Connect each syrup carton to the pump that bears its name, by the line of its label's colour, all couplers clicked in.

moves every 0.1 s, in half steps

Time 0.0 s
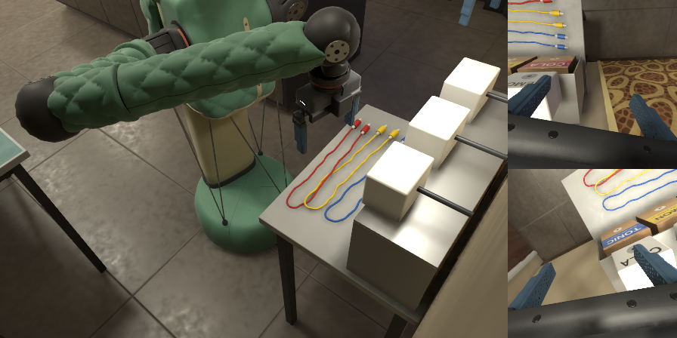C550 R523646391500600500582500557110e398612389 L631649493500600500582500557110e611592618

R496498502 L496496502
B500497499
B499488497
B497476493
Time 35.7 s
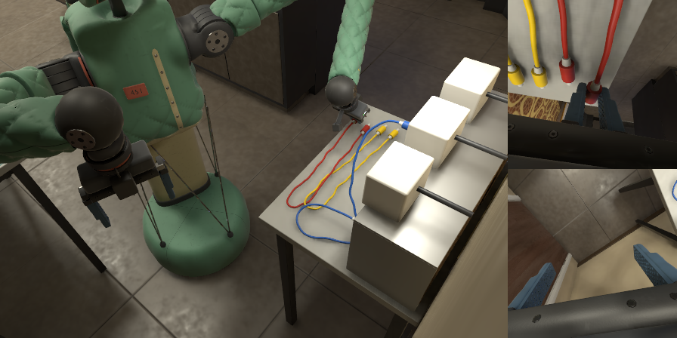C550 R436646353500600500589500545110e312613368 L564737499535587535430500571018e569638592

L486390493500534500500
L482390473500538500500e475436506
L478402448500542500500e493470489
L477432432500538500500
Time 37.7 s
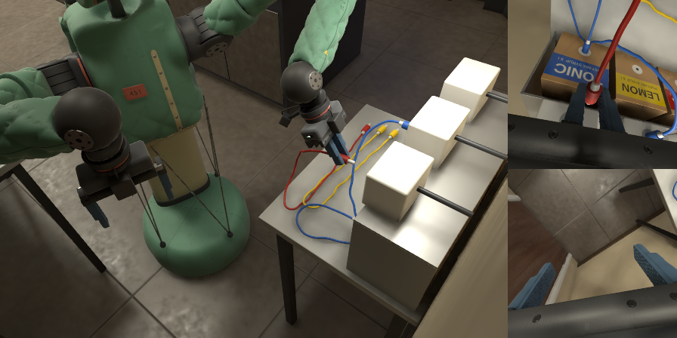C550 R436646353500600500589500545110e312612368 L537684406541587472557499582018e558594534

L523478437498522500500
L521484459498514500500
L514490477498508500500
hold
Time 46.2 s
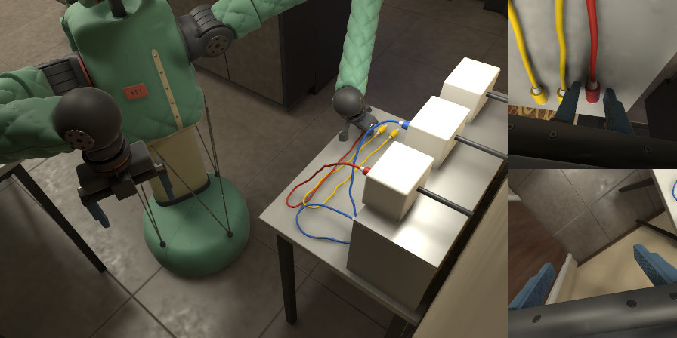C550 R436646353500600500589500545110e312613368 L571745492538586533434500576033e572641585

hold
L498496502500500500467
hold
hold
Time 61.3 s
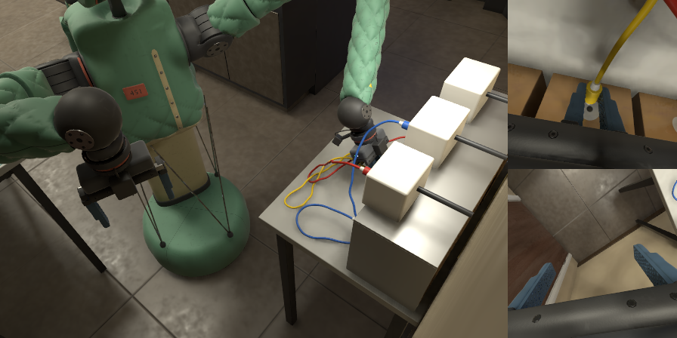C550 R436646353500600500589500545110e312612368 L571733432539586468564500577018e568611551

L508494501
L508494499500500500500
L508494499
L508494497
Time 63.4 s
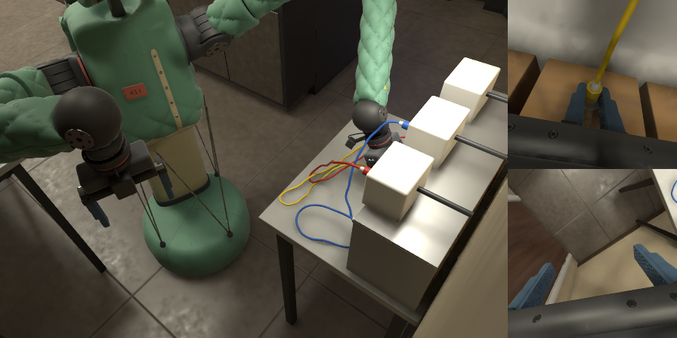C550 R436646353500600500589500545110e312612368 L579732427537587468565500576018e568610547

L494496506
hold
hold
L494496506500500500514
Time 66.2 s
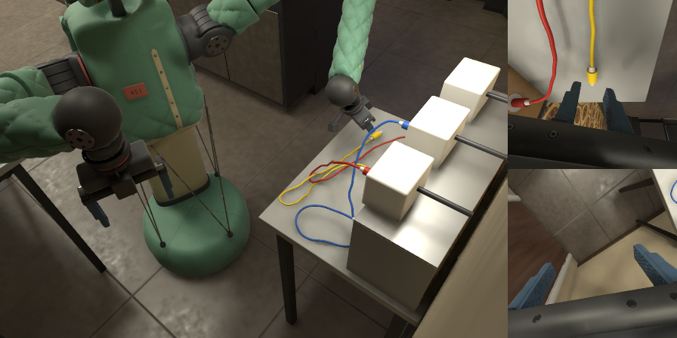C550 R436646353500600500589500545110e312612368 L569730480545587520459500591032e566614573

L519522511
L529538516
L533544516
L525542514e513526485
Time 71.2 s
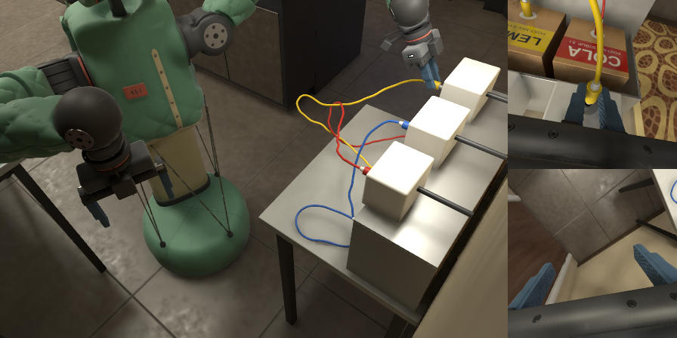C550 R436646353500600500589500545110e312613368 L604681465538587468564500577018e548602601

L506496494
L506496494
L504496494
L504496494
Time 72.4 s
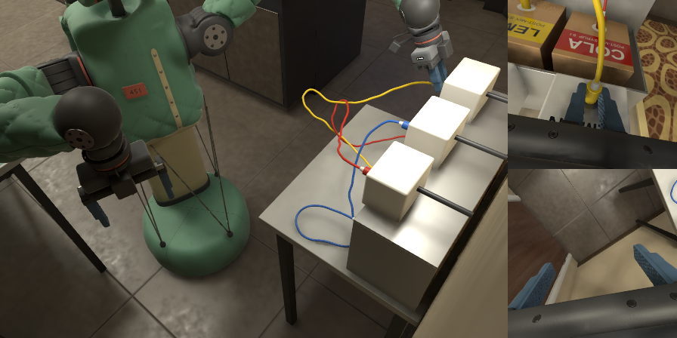C550 R436646353500600500589500545110e313613368 L608681462537588469564500576018e552605597

hold
L500496500
L494496506
hold
hold
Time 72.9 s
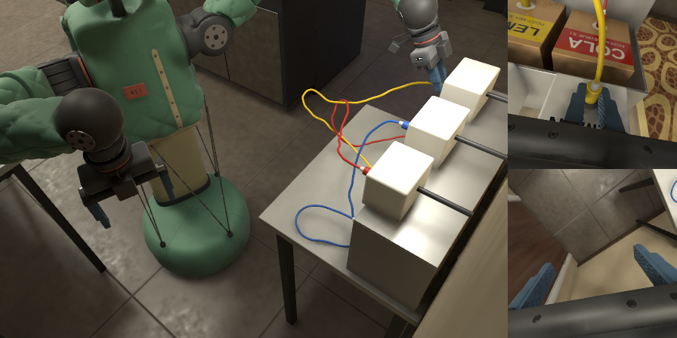C550 R436647353500600500589500545110e312613368 L608681462538587468564500577018e551604598

L494494504
hold
L496494504
hold
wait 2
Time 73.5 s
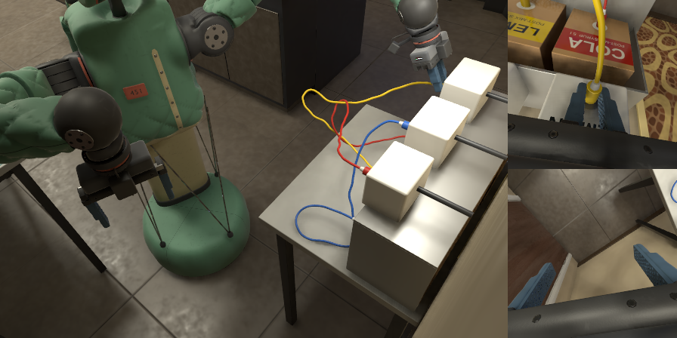C550 R436646353500600500589500545110e312612368 L608681462538587468565500576018e551604598

L496496504500500500522
hold
hold
hold
L496494502
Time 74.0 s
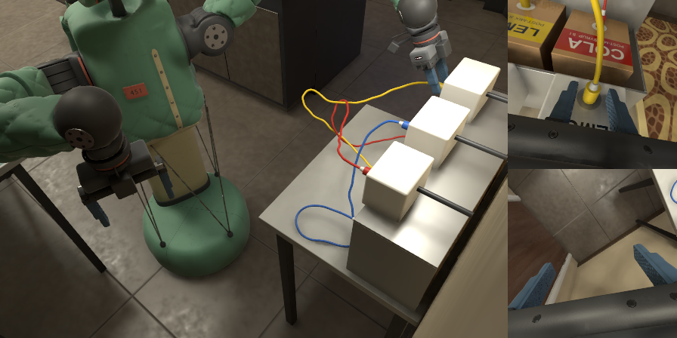C550 R436646353500600500589500545110e312612368 L608681462538587468565500576040e551604599

L490486505
L481472515
L468452530502500502500
L457434545504500504500
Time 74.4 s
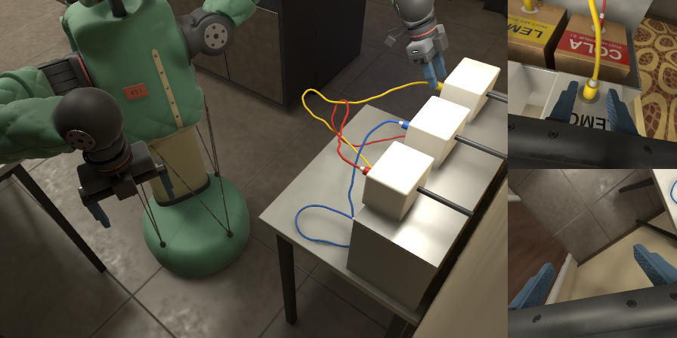C550 R436646353500600500589500545110e312613368 L604676465537587468564500576040e547602602

L452428557506500506500
L453430563507500509500e460476533
L460442557509500511500
L468454550509500509500
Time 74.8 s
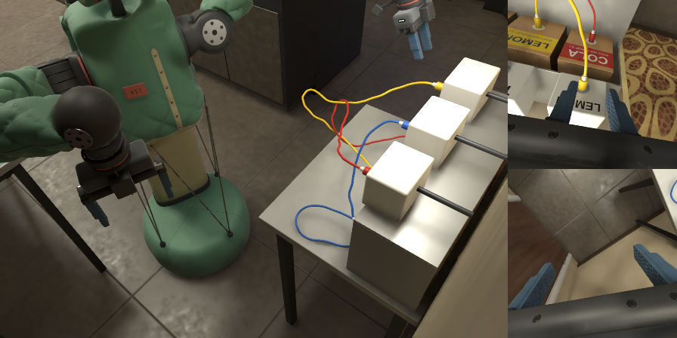C550 R436646353500600500589500545110e312613368 L595662477532590472565500576040e537598612

L477468538508500507500
L482476529506500506500
L487484517
hold
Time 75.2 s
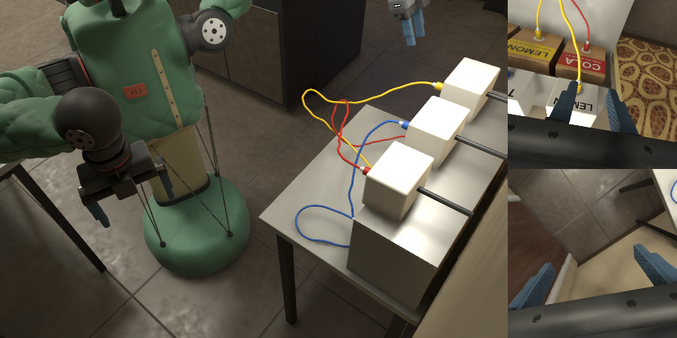C550 R436646353500600500589500545110e312613368 L592657483529593476565500576040e533597616

hold
hold
hold
hold
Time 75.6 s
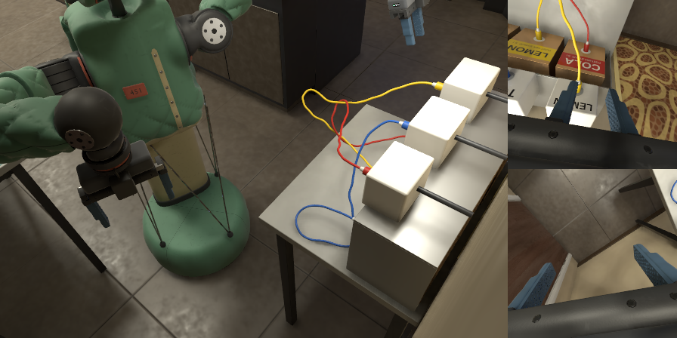C550 R436646353500600500589500545110e312613368 L591657483529593476565500576040e533597616

hold
hold
hold
hold
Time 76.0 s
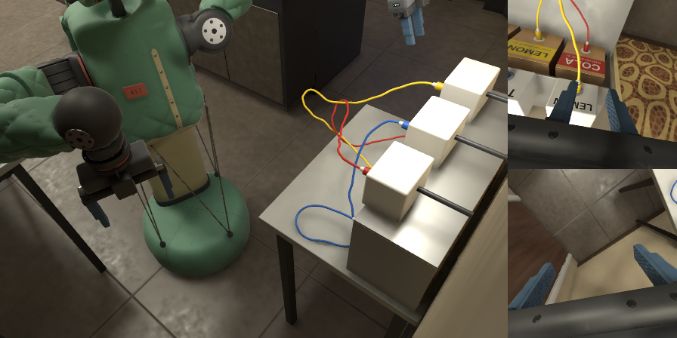C550 R436646353500600500589500545110e312613368 L591657484529593476565500576040e533597616

done
